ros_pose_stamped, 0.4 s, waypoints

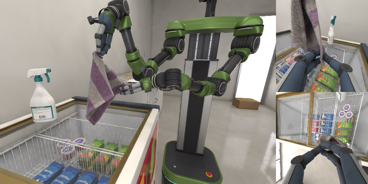R 671 -475 1187, 34 -15 -93, -93 -20 -31, 0, tips 0 -7 144, 12 8 146, -12 2 146. L 577 -424 1015, 43 -87 -25, -90 -42 -8, 0, tips 0 7 146, 12 -6 148, -12 -2 147. Camera 1123 -187 1163, -93 -27 -25, -29 96 1
right_pose: {position: {x: 0.6711, y: -0.4754, z: 1.1870}, orientation: {x: -0.754, y: 0.629, z: -0.182, w: 0.052}}
right_gripper: {position: 0.0000}
right_thumb: {thumb_x: 0.0000, thumb_y: -0.0065, thumb_z: 0.1444}
right_index: {index_x: 0.0115, index_y: 0.0080, index_z: 0.1462}
right_middle: {middle_x: -0.0115, middle_y: 0.0015, middle_z: 0.1459}
left_pose: {position: {x: 0.5766, y: -0.4236, z: 1.0146}, orientation: {x: 0.655, y: -0.445, z: 0.530, w: 0.302}}
left_gripper: {position: 0.0000}
left_thumb: {thumb_x: 0.0000, thumb_y: 0.0072, thumb_z: 0.1458}
left_index: {index_x: 0.0115, index_y: -0.0056, index_z: 0.1475}
left_middle: {middle_x: -0.0115, middle_y: -0.0023, middle_z: 0.1465}

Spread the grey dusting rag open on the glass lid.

right_pose: {position: {x: 0.6902, y: -0.5344, z: 1.1587}, orientation: {x: -0.735, y: 0.653, z: -0.179, w: 0.046}}
right_thumb: {thumb_x: 0.0000, thumb_y: 0.0233, thumb_z: 0.1247}
right_index: {index_x: 0.0115, index_y: -0.0154, index_z: 0.1331}
right_middle: {middle_x: -0.0115, middle_y: -0.0220, middle_z: 0.1312}
left_pose: {position: {x: 0.5857, y: -0.3911, z: 1.0506}, orientation: {x: 0.643, y: -0.528, z: 0.525, w: 0.179}}
left_thumb: {thumb_x: 0.0000, thumb_y: -0.0262, thumb_z: 0.1233}
left_index: {index_x: 0.0115, index_y: 0.0232, index_z: 0.1308}
left_middle: {middle_x: -0.0115, middle_y: 0.0231, middle_z: 0.1312}
